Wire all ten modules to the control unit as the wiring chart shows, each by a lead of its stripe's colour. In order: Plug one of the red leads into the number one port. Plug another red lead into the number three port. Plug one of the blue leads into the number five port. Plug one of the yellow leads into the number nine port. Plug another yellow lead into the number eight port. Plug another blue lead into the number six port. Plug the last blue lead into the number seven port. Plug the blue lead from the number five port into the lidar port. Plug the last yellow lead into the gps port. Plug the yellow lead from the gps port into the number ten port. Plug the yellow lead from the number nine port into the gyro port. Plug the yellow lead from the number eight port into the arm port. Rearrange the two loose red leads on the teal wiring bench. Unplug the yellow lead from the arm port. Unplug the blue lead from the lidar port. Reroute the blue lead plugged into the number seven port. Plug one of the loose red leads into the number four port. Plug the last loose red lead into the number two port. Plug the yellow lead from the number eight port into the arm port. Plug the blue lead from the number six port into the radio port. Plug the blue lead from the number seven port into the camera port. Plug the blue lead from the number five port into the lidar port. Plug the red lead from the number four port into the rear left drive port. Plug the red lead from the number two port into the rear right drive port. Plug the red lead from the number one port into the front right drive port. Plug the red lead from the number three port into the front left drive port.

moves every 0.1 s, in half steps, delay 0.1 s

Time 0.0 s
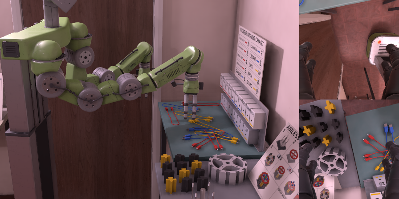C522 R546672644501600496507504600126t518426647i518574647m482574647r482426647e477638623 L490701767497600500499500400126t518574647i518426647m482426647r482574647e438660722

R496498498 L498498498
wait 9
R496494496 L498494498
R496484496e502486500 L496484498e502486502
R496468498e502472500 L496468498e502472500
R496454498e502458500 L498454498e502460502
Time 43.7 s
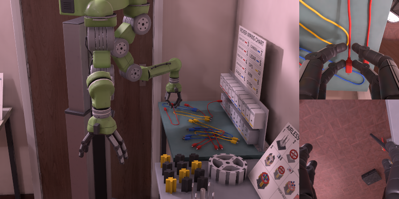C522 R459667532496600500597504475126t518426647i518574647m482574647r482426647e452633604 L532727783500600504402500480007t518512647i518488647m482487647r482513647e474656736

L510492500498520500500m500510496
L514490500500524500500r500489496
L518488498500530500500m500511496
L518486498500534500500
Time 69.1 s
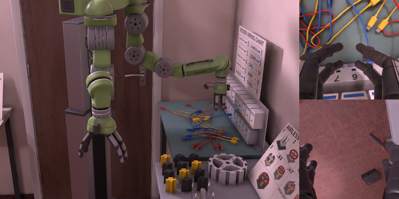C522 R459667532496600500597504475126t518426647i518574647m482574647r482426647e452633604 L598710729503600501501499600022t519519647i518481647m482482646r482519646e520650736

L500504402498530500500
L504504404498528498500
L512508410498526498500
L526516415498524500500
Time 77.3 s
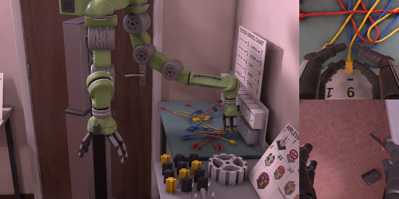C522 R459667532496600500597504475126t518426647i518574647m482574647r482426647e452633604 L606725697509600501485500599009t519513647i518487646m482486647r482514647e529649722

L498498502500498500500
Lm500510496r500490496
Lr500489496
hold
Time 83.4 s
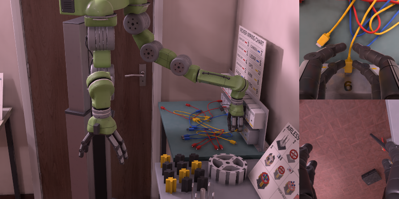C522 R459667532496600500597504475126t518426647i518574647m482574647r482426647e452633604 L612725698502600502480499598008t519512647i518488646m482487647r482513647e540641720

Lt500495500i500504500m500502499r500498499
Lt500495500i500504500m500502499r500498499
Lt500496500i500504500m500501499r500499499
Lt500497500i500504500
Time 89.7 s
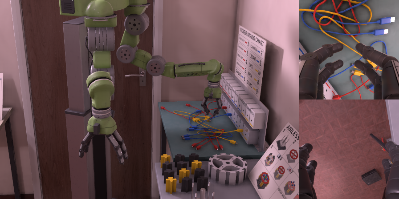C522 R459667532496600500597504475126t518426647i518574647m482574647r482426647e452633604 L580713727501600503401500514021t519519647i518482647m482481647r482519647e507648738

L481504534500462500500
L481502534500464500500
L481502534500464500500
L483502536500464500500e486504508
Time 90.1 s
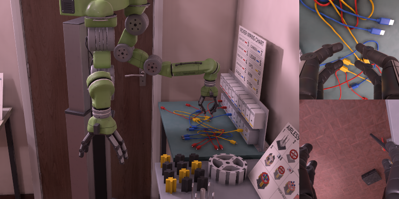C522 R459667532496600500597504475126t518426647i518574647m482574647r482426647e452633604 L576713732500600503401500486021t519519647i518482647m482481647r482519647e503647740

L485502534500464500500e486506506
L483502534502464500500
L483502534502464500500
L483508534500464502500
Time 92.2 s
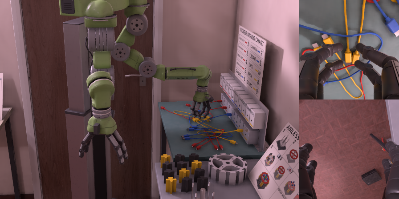C522 R459667532496600500597504475126t518426647i518574647m482574647r482426647e452633604 L568727744498600503422500437021t519519647i518482647m482481647r482519647e497652742

L502510504500496500500
L502514504500494500500
L504514504
L508510500500496498500
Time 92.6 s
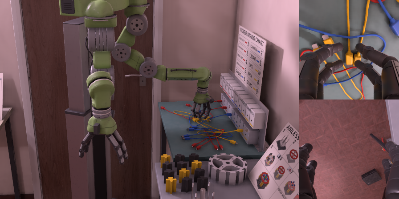C522 R459667532496600500597504475126t518426647i518574647m482574647r482426647e452633604 L569730744498600503424500435021t519519647i518482647m482481647r482519647e498652742

L510508494
L510504490
L512500490500500500500
L510502490
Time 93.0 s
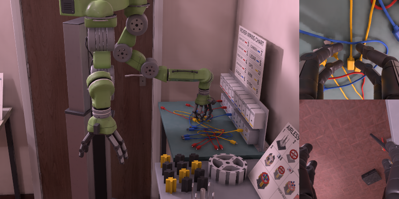C522 R459666532496600500597504475126t518426647i518574647m482574647r482426647e452633604 L572731742498600503425501434021t519519647i518482647m482481647r482519647e500652742

L510506494
L506510498
L500512500
L496514500
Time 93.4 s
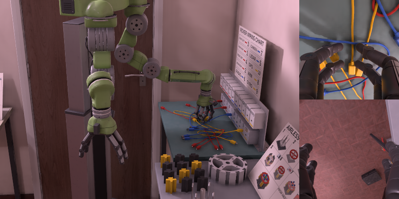C522 R459667532496600500597504475126t518426647i518574647m482574647r482426647e452633604 L573732741498600503425501434021t519519647i518482647m482485645r482519647e502653742

L494514502m500496501
L492510502m500496501
L490504504
L488502506
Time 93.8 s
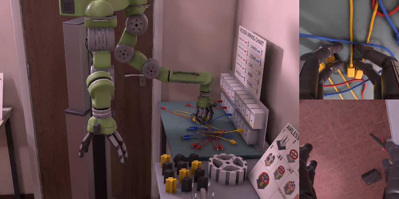C522 R460667532496600500597504475126t518426647i518574647m482574647r482426647e452633604 L572734740498600503425501434019t519516646i518482647m482481647r482518647e501653742

L488502508t499503501m500501500
L488502510m500501500
L492502510t500503501r500501500
L494500508t500501500
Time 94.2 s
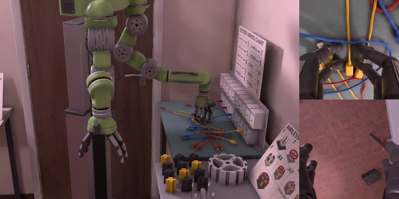C522 R459667532496600500597504475126t518426647i518574647m482574647r482426647e452633604 L571734742498600503425501434021t518519647i518482647m482481647r482518647e499654742

L494500506t501500500
L496500506t500499500
hold
hold
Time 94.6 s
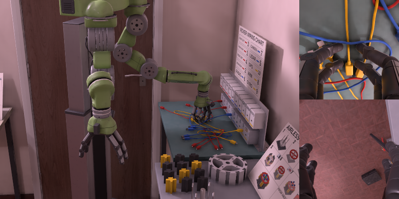C522 R459667532496600500597504475126t518426647i518574647m482574647r482426647e452633604 L570734743498600503425501434021t518519647i518482647m482481647r482519647e499654742

hold
L498500502
hold
L498502502
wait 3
L498502504
L498502504500498500500r500501500
L496502506
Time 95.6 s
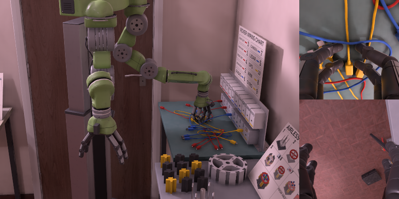C522 R459667532496600500597504475126t518426647i518574647m482574647r482426647e452633604 L570734743498600503425501434020t518518647i518482647m482481647r482518647e499654742

L496502508500496500500
L496502508500496500500t500501500
L496502508500496500500
Li500499500
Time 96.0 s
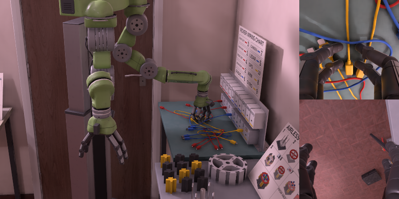C522 R459667532496600500597504475126t518426647i518574647m482574647r482426647e452633604 L570734743498600503427501432020t518518647i518482647m482481647r482519646e498654742

L496502506500498500500
hold
hold
hold
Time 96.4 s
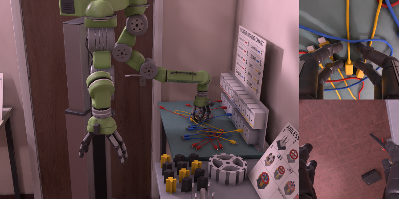C522 R459667532496600500597504475126t518426647i518574647m482574647r482426647e452633604 L569734744498600503428501431021t518519647i518481646m482481647r482519646e498654743

hold
L500502502
L502500500500498500500r500500501
L504500496
L506500494500498500500
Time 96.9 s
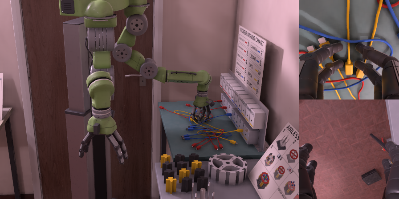C522 R459666532496600500597504475126t518426647i518574647m482574647r482426647e452633604 L570734743498600503428500430022t518519647i518481646m482481647r482519647e499653742

L506502492
L502502492500498500500r500500499
L498502492
L494500492i500501500r500501500
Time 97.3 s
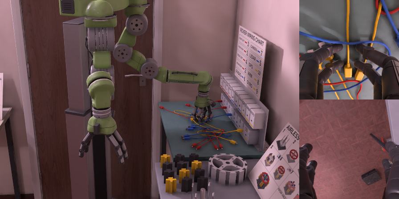C522 R459667532496600500597504475126t518426647i518574647m482574647r482426647e452633604 L570734741498600503429501429022t518519647i518481646m482481647r482518646e499653742

L492500494t500499500i500501500
L496500502
L502500508
L506500510
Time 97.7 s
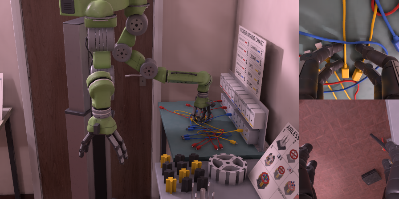C522 R459667532496600500597504475126t518426647i518574647m482574647r482426647e452633604 L570734741498600503429500429020t518518647i518482646m482481647r482519647e499653742

L506500510t500501500
L500500512
L494500512
L492500510
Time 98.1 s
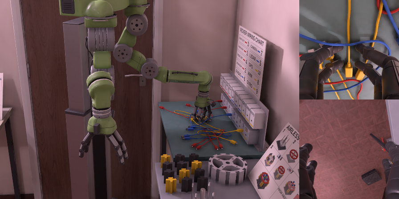C522 R459667532496600500597504475126t518426647i518574647m482574647r482426647e452633604 L570734743498600503429500429021t518519647i518482646m482481647r482519647e499653742

L494500508
L494500506
L496500506
hold
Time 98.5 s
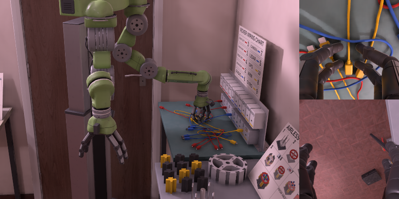C522 R459667532496600500597504475126t518426647i518574647m482574647r482426647e452633604 L569734744498600503429500429021t518519647i518482646m482481647r482519647e498653742

L498500504
Lr500499500
hold
hold
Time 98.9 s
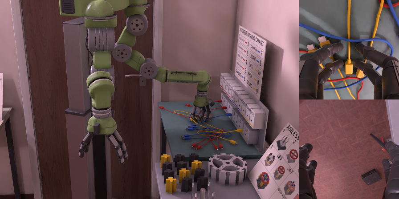C522 R459667532496600500597504475126t518426647i518574647m482574647r482426647e452633604 L569734744498600503429500429021t518519647i518482646m482481647r482518647e498653743

hold
L498496504500498500500
L498490504500496500500
L498488506
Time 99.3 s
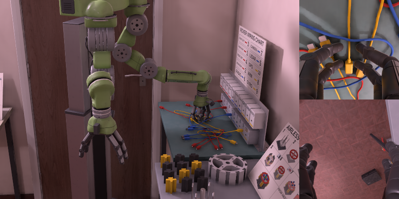C522 R459667532496600500597504475126t518426647i518574647m482574647r482426647e452633604 L569733744498600503430501428021t518519647i518482646m482481647r482518647e498653743

L498492506r500501500
L496496506
L494500506
L496504506
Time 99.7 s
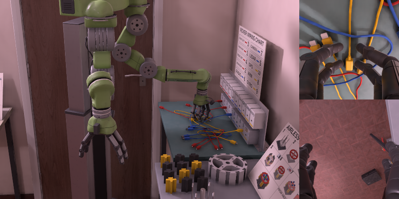C522 R459667532496600500597504475126t518426647i518574647m482574647r482426647e452633604 L569732745498600503431501428021t518519647i518482646m482481647r482519647e498653743

L498508504
L500508502
L498508502
L498506502i500499500
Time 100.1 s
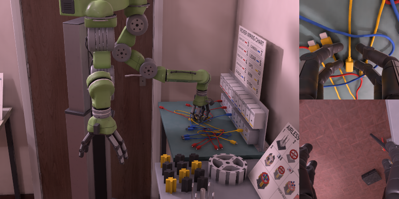C522 R459667532496600500597504475126t518426647i518574647m482574647r482426647e452633604 L569734745498600503430501428021t518519647i518482646m482481647r482518646e498653743

L498506502
hold
hold
L496502502t500495500i500504500m500505500r500496500
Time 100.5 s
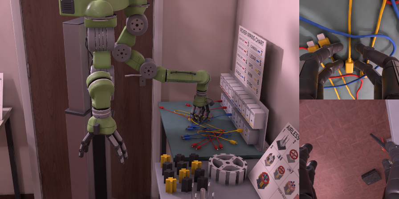C522 R459667532496600500597504475126t518426647i518574647m482574647r482426647e452633604 L569734745498600503430501428021t518519646i518482646m482481647r482518646e498653743

hold
Lm500505500r500495500
Lt500495500i500504500m500505500r500495500
L498502502t500495500i500504500m500501500r500501500
